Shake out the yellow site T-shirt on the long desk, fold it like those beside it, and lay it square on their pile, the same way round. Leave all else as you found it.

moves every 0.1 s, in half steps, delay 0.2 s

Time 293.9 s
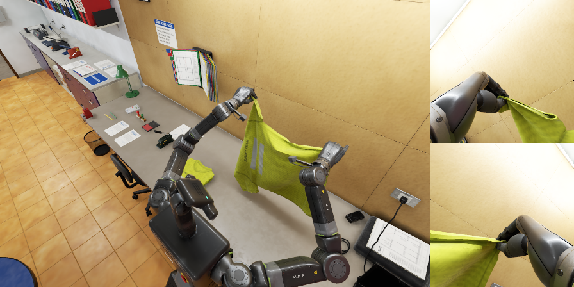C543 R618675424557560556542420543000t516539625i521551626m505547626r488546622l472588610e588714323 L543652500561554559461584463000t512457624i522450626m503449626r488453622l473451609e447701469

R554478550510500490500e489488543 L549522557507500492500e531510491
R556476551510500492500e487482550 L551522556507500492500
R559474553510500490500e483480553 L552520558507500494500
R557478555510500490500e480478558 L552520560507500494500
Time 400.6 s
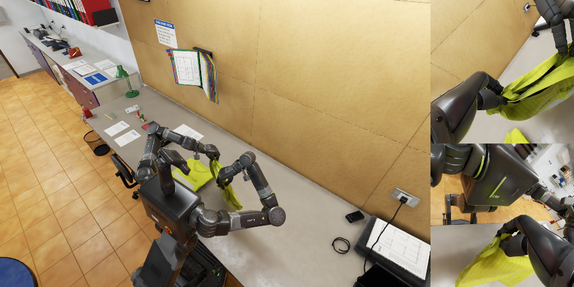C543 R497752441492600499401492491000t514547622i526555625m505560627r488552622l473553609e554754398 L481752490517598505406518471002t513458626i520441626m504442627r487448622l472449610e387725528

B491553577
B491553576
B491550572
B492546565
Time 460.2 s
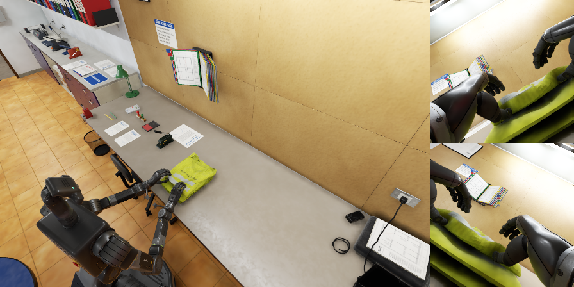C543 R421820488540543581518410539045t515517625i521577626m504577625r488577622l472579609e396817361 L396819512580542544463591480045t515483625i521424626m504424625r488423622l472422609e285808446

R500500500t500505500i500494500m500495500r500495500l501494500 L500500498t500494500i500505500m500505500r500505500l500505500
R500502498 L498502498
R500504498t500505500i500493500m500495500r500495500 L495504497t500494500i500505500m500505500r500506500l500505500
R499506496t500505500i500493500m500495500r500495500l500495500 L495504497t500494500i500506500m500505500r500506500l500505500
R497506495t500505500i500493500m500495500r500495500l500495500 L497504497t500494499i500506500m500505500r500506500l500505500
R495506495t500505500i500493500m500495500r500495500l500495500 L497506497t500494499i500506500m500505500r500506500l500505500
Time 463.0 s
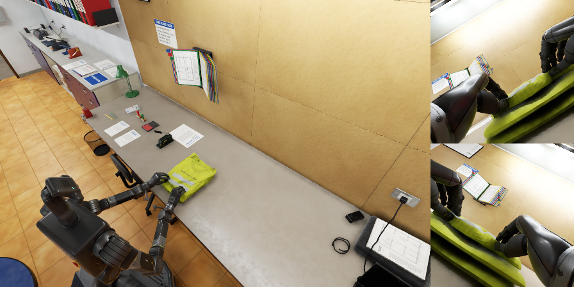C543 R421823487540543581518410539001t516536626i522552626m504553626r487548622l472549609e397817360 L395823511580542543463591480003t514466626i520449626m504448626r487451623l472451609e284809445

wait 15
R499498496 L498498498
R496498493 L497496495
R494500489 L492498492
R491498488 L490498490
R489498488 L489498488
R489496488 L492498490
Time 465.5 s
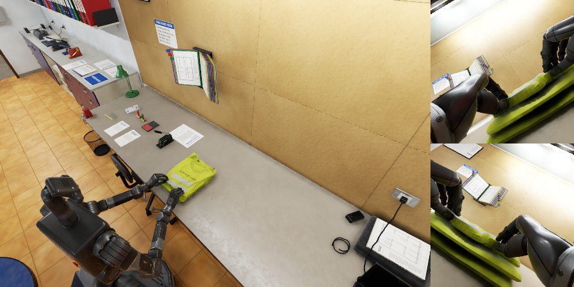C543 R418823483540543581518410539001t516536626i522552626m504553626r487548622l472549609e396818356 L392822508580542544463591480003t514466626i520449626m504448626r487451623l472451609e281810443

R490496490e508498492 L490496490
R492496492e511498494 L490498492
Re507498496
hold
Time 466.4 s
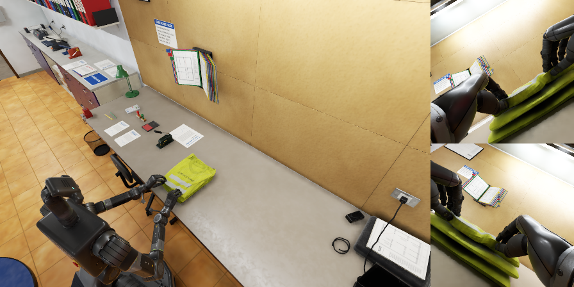C543 R415823481540543581518410539001t516536626i522552626m504553626r487548622l472549609e400817354 L390822506580542543463591480003t514466626i520449626m504448626r487451623l472451609e278811440

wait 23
R499498496 L497496497
R496498493e509498494 L497496495
R494498489 L494496491
R491496486 L492494490
R489496486 L490494490
R489494486 L490494490
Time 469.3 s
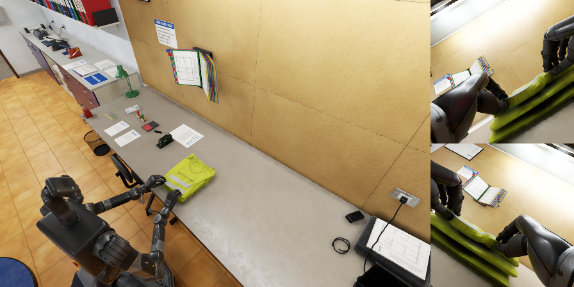C543 R415822480540543581518410539001t516536626i522552626m504553626r487548622l472549609e401817353 L389822505580542543463591480003t514466626i520449626m504448626r487451623l472451609e277811440

R491494486 L492496490
R491494486 L492496490
R491496488 L492496490
R491496488 L492494490
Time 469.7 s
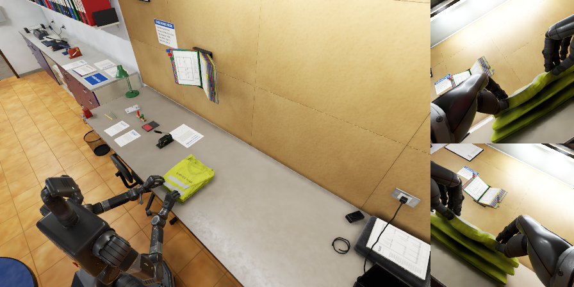C543 R412822477540543581518410539001t516536626i522552626m504553626r487548622l472549609e399818351 L387821503580542544463591480003t514466626i520449626m504448626r487451623l472451609e275812438

R492498490 L492494492
R494498491 L494496493
L497498495
hold
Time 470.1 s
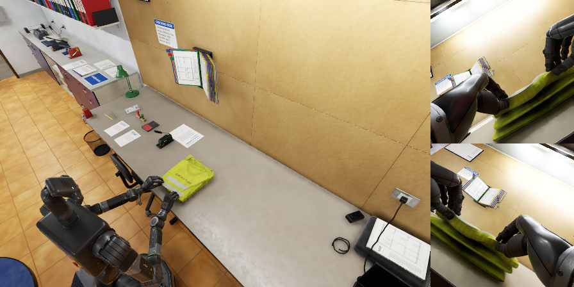C543 R411821475540543581518410539001t516536626i522552626m504553626r488548622l472549609e399818348 L385821501580542544463591480003t514466626i520449626m504448626r487451623l472451609e273812437

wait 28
L500498500
R502498502 L502498502
R505500503 L505500503
R507500505 L510500506
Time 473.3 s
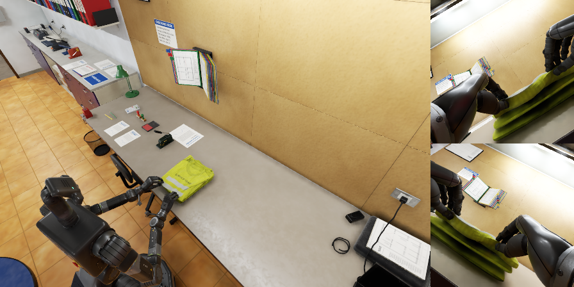C543 R411821474540543581518410539001t516536626i522552626m504553626r488548622l472549609e398818348 L385821501580542544463591480003t514466626i520449626m504448626r487451623l472451609e272812436

R508502507 L512500508
R510502508 L512498510
R510502510 L510498510
R510500508 L512498510
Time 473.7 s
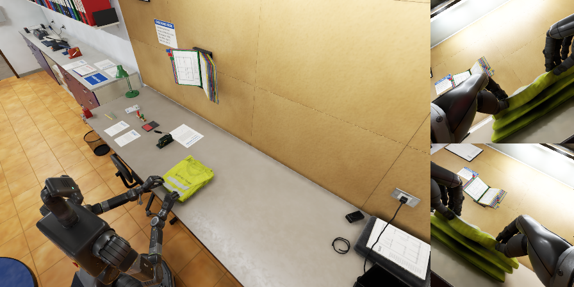C543 R412822476540543581518409538001t516536626i522552626m504553626r488548622l472549609e399818349 L387821502580542544463591480003t514466626i520449626m504448626r487451623l472451609e274812437

R510500508 L512500510
R510502506 L512500510
R508502507 L512500510
R507502505 L510500508
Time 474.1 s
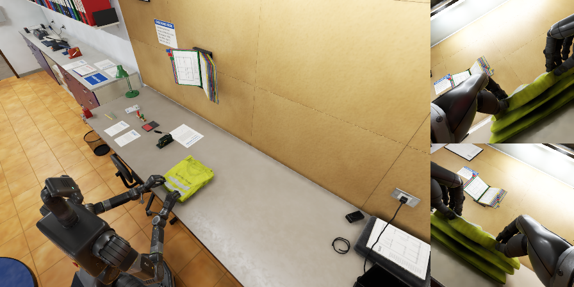C543 R414822477540543581518410538001t516536626i522552626m504553626r488548622l472549609e400817351 L389821504580542543463591480003t514466626i520449626m504448626r487451623l472451609e277811439

R507500505 L508500507
R505498503 L505498505
hold
hold
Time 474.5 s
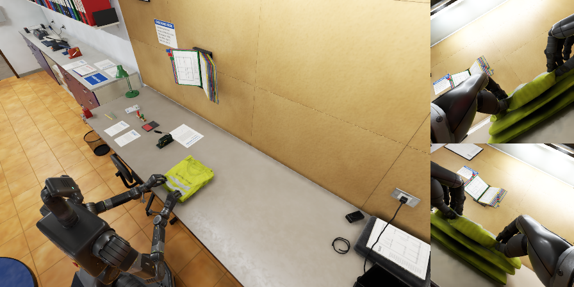C543 R415823478540543581518410539001t516536625i522552626m504553626r488548622l472549609e401817352 L391821506580542543463591480003t514466626i520449626m504448626r487451623l472451609e279811441

hold
hold
hold
L500500500
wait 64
R500498500t501518493i498490496m500497498r500502500l500503500 Lt503479493i500509497m500503498r500499499l499497500
R500496500t500504497i499504500m500507499r500508500l498511501 L500496500t502493497i501496500m500493499r501494499l498489501
R500494500t499489499i499516500m500516500r500518500l499523501 L500494498t501508498i501484501m500488499r500483500l499477501
R500492498t499484500i499518500m501513499r500519500l500518500 L500494498t501513499i501483500m500484500r500483499l500481500
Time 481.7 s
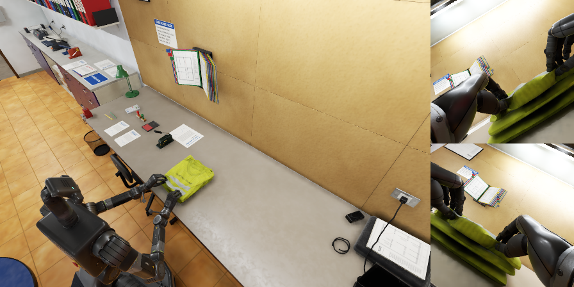C543 R415822479540543581518410539001t516537625i522553626m504553626r488548622l472550609e401817352 L391821506580542544463591480003t514466626i520449626m504447626r487451623l472451609e279811441

R499490496t499482500i499518499m500514500l501511499 L499492496t500516499i500480498m500485500r501487499
R497490495t500491500i500508499m500507500r500510499l502507499 L497490497t500509500i500489498m500491500r501491499l502493499
R491490488497498503500t500497500i500502499 L488490490499500504500t500503500i500495499r501494500
R485488479493498504500 L480490484497502507500r500496500
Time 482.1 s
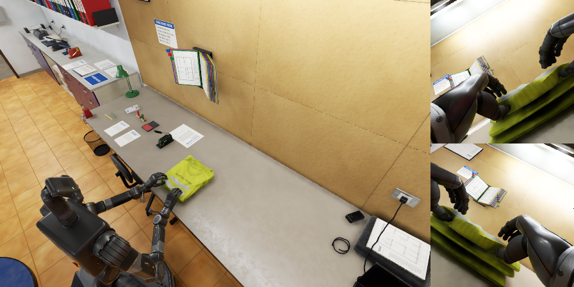C543 R415821478540543581518410539031t515524625i521570626m504568625r487568622l471570610e401817352 L391820506580542543463591480030t515476624i521432626m504431625r487433622l471429610e279811441

R481486469491498504500t500501500r500501500 L473488479494502510500t500499500i500501500
R481484467489498505500e478504466 L471486480494504511500
R490480475481494508500e492502475 L479480488492506518500
R502474489475490510500 L491476498489510523500
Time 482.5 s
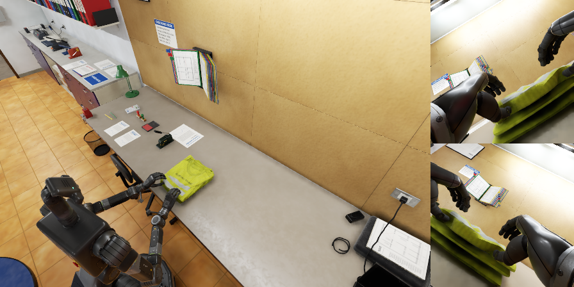C543 R413819475538547580519412542037t515520625i521573625m504573625r487573621l473575609e398818347 L387819503578546542460589478037t515479624i521427625m504427625r488427622l473425609e274811439

R512470499472488510500 L502470508486512528500
R519468504470486511500 L507468513487514532500
R524468505466484514500 L509466512485516534500
R528468504462484515500 L509466512485516534500
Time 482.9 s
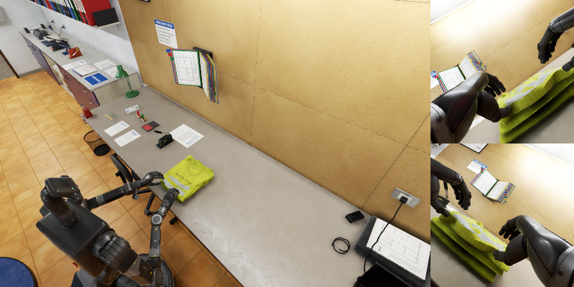C543 R412815471531560574522420556036t515521624i521573625m504573625r487573621l473575609e402817345 L385815502573560534446580475037t515479624i521428625m504427625r488427622l473425609e266805447

R528474506462484513500 L509472514485516536500
R528482508461482511500 L511478514487514536500
R529486510461482509500 L514484515490514537500
R531486512462484506500 L520486514492514537500
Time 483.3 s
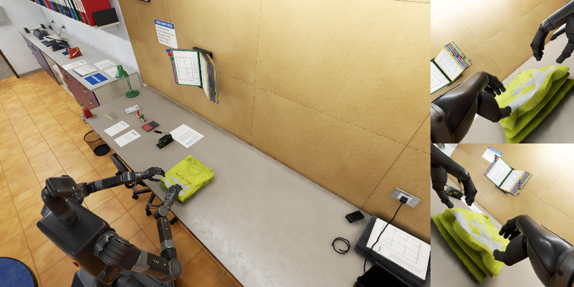C543 R417810472518578560521438575036t515521624i521573625m504573625r487573621l473575609e427806351 L386810504559578520426563475037t515479624i521428625m504427625r488427622l473425609e265785468

R534488515462484506500 L524484517492516539500
R534490517462482506500 L528486516492516539500
R535490521462482506500 L533486517492514537500
R534488523462484506500 L536488515492514537500
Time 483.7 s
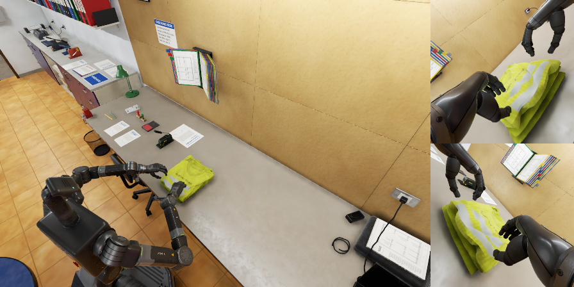C543 R422809474509592539514460591036t515521624i521573625m504573625r487573621l473575609e442792360 L389808507539591510411540479037t515479624i521428625m504427625r488427622l473425609e273764481

R530490524466486505500 L533490511493514532500
R525492519473488506500 L526492508493512526500
R515494511484492503500 L515494505495506515500
R505494503494496501500
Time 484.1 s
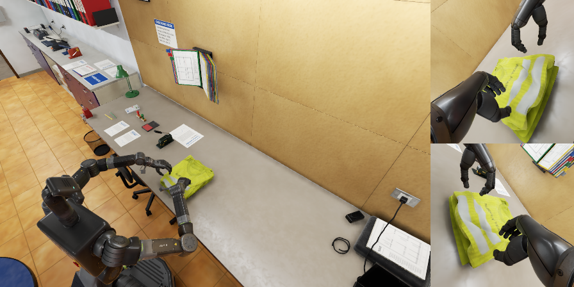C543 R429808478502599516504484599036t515521624i521573625m504573625r487573621l473575609e447780372 L395807510516599502402516487037t515479624i521428625m504427625r488427622l473425609e290755484

hold
L498498498502500500500
hold
B502500500
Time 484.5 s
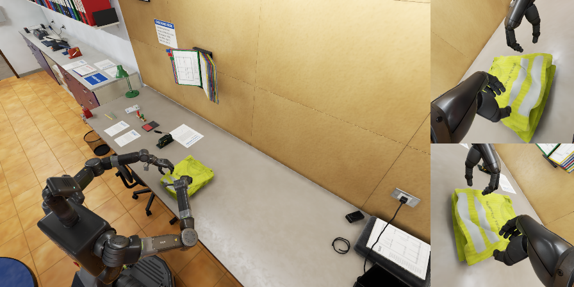C543 R431807479500600508501492600036t515521624i521573625m504573625r487573621l473575609e448777376 L397807511509600500401509489037t515479624i521428625m504427625r488427622l473425609e296754483

L500498498 B509499500
B521498500
B533496500
R503504505 B543495500
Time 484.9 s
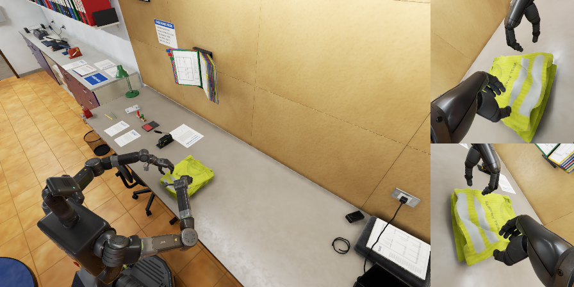C543 R432807479501600509501491600036t515521624i521573625m504573625r487573621l473575609e448777377 L397806512509600500401509490037t515479624i521428625m504427625r488427622l473425609e297754485

B550494500
B552494500
B550494500
B544495500
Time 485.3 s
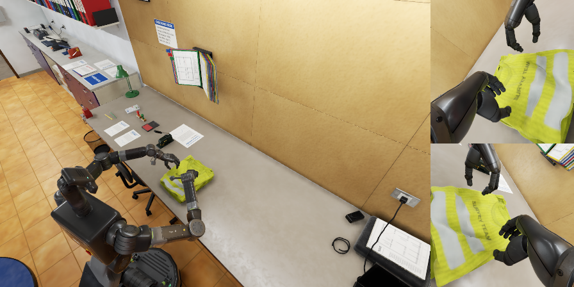C543 R442807494500600508501492600036t515521624i521573625m504573625r487573621l473575609e458777390 L408807526509600500401509490037t515479624i521428625m504427625r488427622l473425609e307754498

B534496500
B522498500
B510499500
hold
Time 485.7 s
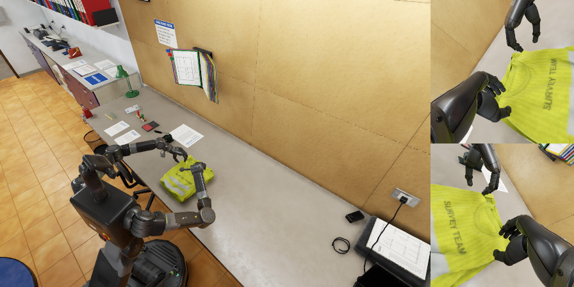C543 R454808509500600508501492600036t515521624i521573625m504573625r487573621l473575609e470777405 L419807542509600500401509490037t515479624i521428625m504427625r488427622l473425609e318754514

hold
hold
hold
hold
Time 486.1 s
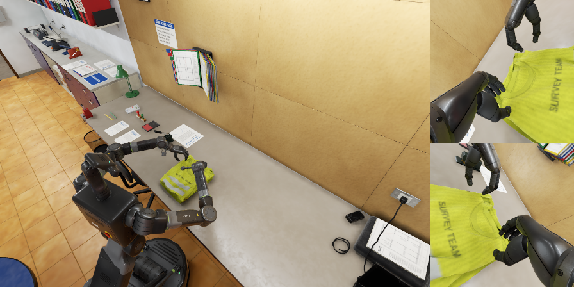C543 R455807510501600509501491600036t515521624i521573625m504573625r487573621l473575609e471777407 L420806543509600500401509490037t515479624i521428625m504427625r488427622l473425609e319754516

hold
hold
hold
hold
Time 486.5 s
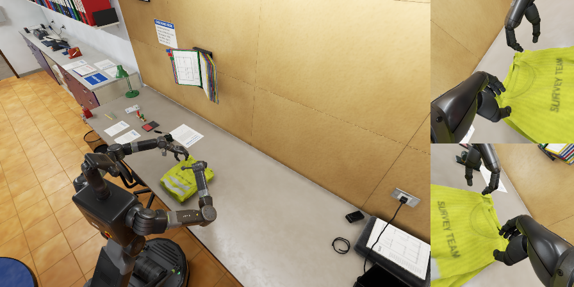C543 R455807511500600508501492600036t515521624i521573625m504573625r487573621l473575609e471777408 L421807543509600500401509490037t515479624i521428625m504427625r488427622l473425609e320754515

hold
R498516500498500500500 L497516497500500502500
R498534500494500499500 L497536495499500506500
R498554498490500500500 L497554495498500511500
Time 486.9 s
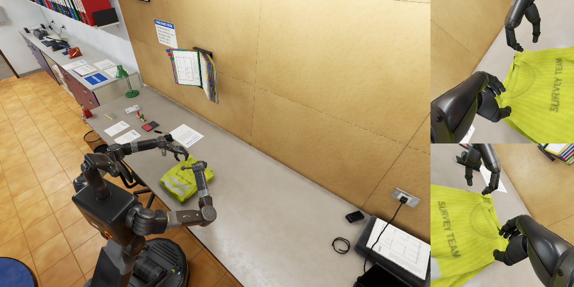C543 R455807511500600508501492600036t515521624i521573625m504573625r487573621l473575609e471777408 L420807543509600500401509490037t515479624i521428625m504427625r488427622l473425609e319754516

R498560498488500501500 L497558497498500511500
R496554499490500500500 L499550496500500508500
R496540501494500499500 L497538497501500506500
R498528500 L498528498501500504500
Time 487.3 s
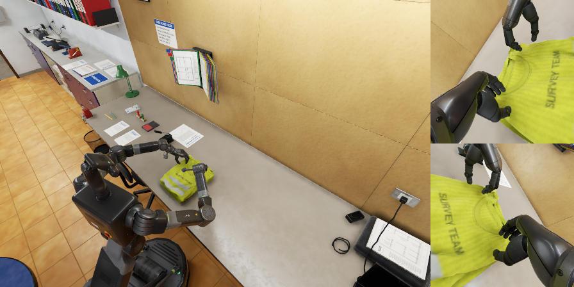C543 R455817511500600502501498600036t515521624i521573625m504573625r487573621l473575609e469780409 L420816543504600499401503490037t515479624i521428625m504427625r488427622l473425609e323757514

R498524500 L497522497
R498516500 L498514498
L498508498
L498504498
